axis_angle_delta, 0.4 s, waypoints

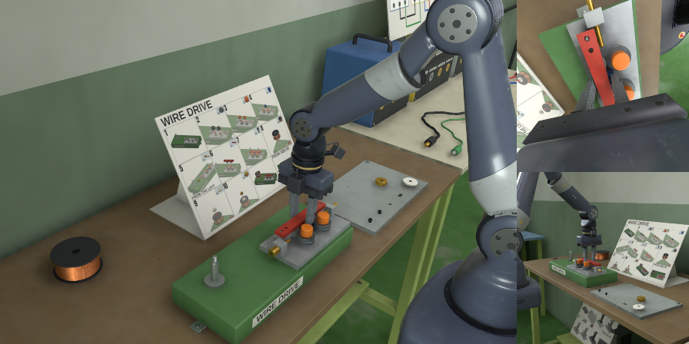R 459 58 97, 0 0 -100, -100 -3 0, 32. Base. Camera -40 824 719, 55 -67 -49, -76 -65 4

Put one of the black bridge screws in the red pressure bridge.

position: -0.1 -0.3 2.7; rotation: -0.03 0.02 1.00 1.3
base: 0.0 0.0 0.0
